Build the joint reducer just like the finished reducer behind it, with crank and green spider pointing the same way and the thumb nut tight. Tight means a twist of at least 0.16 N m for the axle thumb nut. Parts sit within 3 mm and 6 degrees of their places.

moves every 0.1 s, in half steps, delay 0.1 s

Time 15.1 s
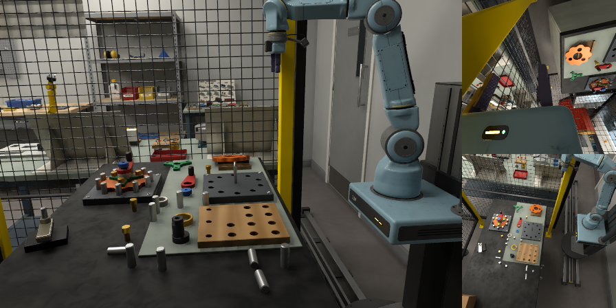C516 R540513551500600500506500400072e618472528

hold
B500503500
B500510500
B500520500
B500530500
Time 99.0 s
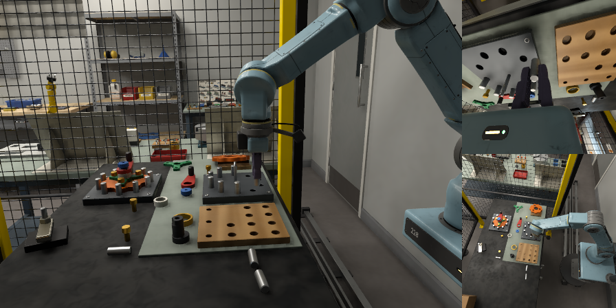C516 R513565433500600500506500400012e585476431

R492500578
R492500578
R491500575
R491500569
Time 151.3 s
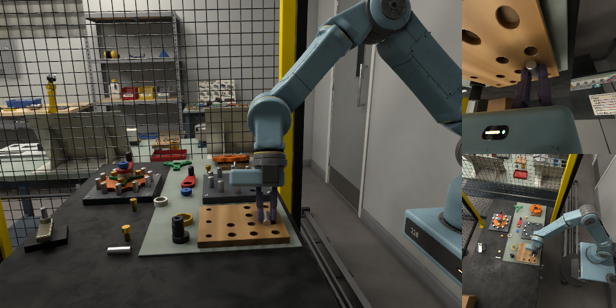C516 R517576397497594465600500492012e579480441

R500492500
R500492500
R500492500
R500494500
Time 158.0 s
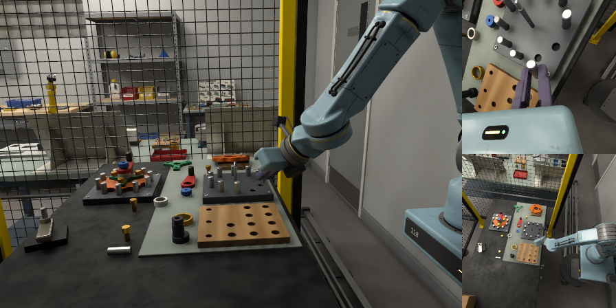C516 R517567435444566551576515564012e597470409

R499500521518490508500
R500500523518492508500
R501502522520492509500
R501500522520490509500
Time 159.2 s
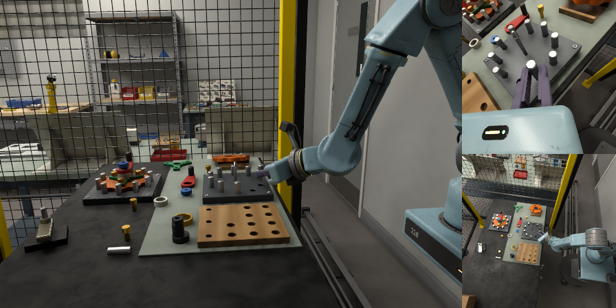C516 R517570447426536557561500579012e587478405

R499510502
R500508500
hold
hold
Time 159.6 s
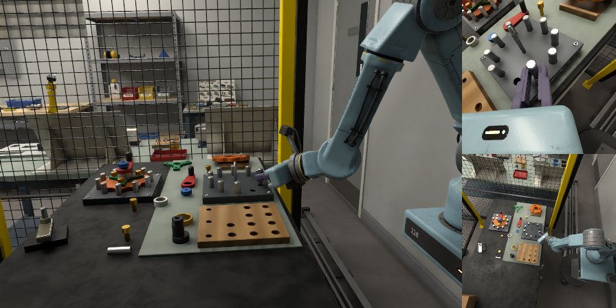C516 R517571447426536557561500579012e586479405

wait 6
R500502500
R498502499
R498502499
R500504500
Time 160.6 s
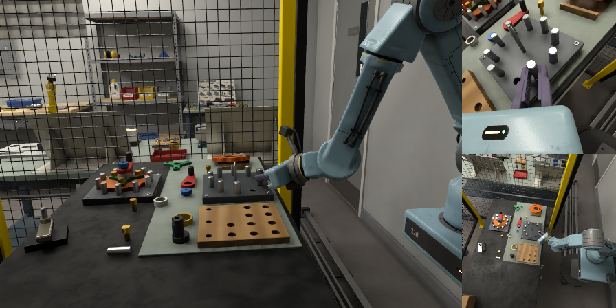C516 R517572447426536557561500579012e586479405

hold
R500504500
R500506500
R500506500
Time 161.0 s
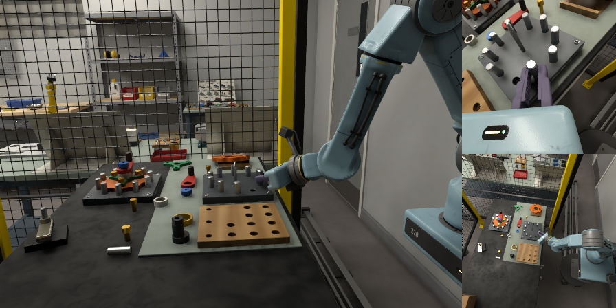C516 R517573447426536557561501579012e585480405

R498508499
R498506499
R498504499
hold
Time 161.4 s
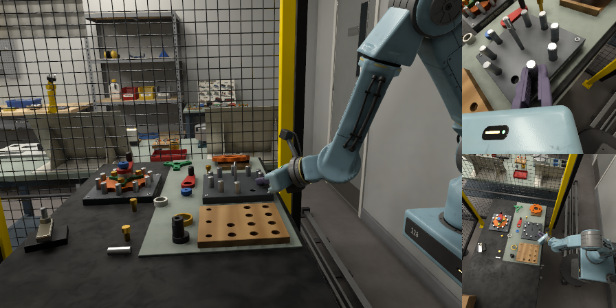C516 R517574447426536557561500579012e584481404

R498502499
R500502500
hold
hold
hold
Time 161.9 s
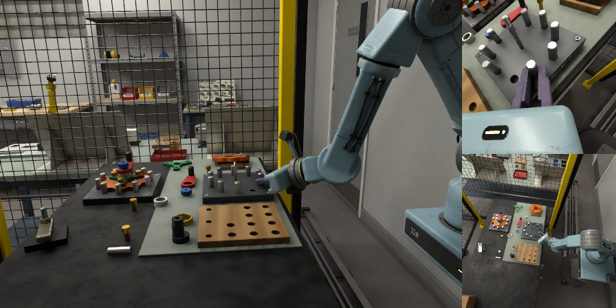C516 R517574447426536556561500579012e584481404

hold
hold
R498500499500500500514
R498500499500500500508
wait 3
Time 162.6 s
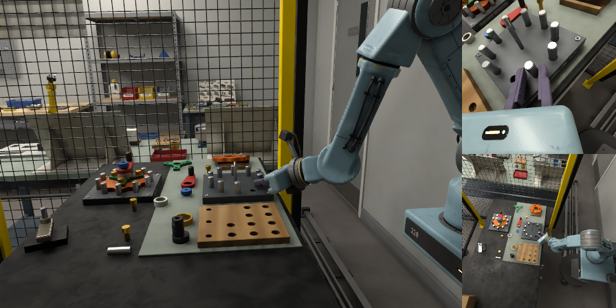C516 R517574447426536557561500579020e584481404

hold
R503498499
R506492500
R510482497
R509474493500502500500
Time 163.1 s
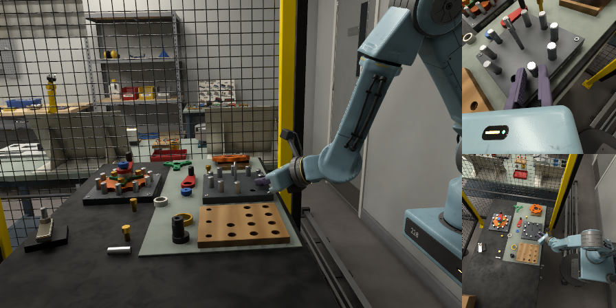C516 R518572447426536556561500580020e586479404

R506468483493506502500e534478493
R500470475486510504504e536478493
R494476468481516506500e529484495
R487482464478520507500e520490496
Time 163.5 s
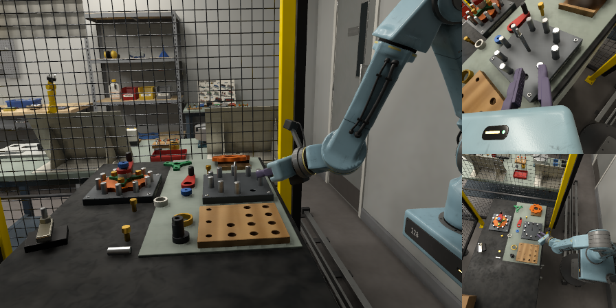C516 R518566442429539558566509574024e593475403

R484484461476520509500e514492496
R483484458474520508500
R482486460474522508500
R482488460472522507500
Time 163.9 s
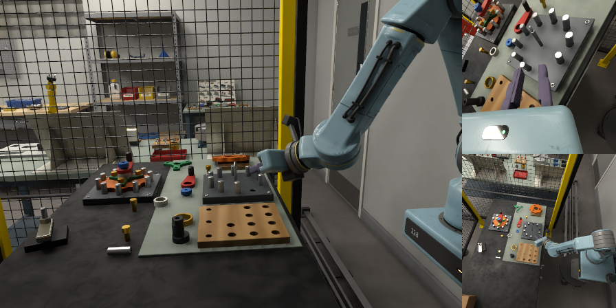C516 R515563433436546561576526560024e595473403

R481488462474522508500
R481490464474520508500
R476492464474520508500
R474492466474522508500
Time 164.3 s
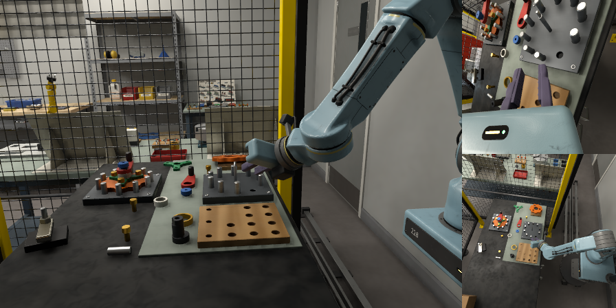C516 R510561425443555561582541540024e595473403

R472494465474522508500
R470494464474520508500
R469496468474520508500
R467498467474520508500
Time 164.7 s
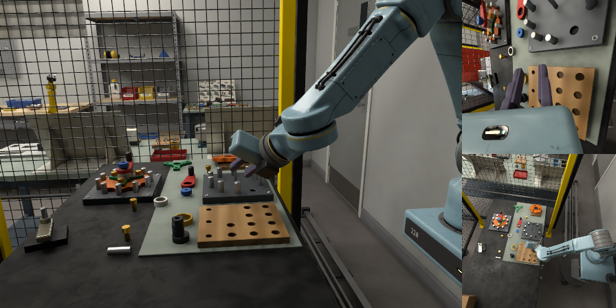C516 R504559417449563558584552518024e591476403

R465500467474520508500
R464498469474520508500
R464498469474522508500
R464500469474522508500
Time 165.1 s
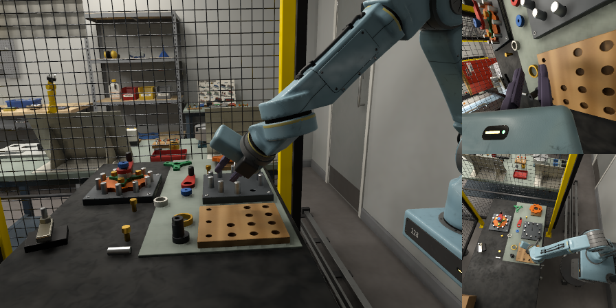C516 R496559410453571552581558493024e586479404

R465498467474520508500
R463496466473520510500
R463496466474520508500
R465498467474522508500
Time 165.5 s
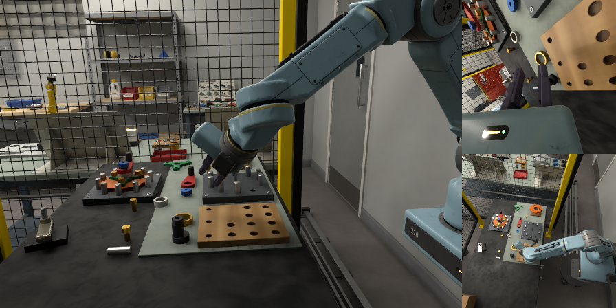C516 R488559403456578545575559470024e580484404

R466498469474522508500
R465498467474520508500
R462498468474520508500
R464498471474520508500
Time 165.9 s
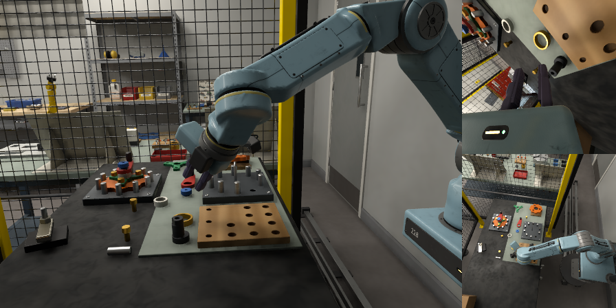C516 R480558396458584536564555447024e575490404

R464498469473520510500
R462500468473522510500
R462502470474522508500
R463504472474520508500
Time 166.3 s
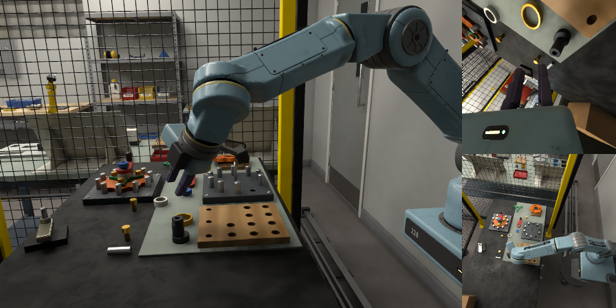C516 R472558389458587526551546427024e569496404

R465504473474520508500
R463506472474520508500
R462510474473520510500
R460512480473522510500
